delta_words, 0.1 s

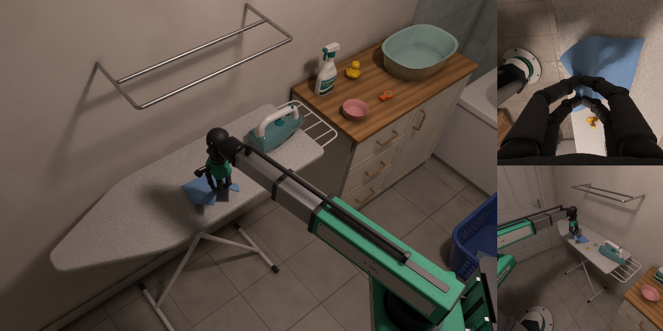R -62 1336 1026, 0 100 0, -58 0 81, 0, tips 18 -6 147, 18 8 146, -18 7 147, -18 -4 147. Camera 1487, 3 76 64, 100 -3 0

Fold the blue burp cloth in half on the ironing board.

R right 0t500534476i500454464m500456464r500543463
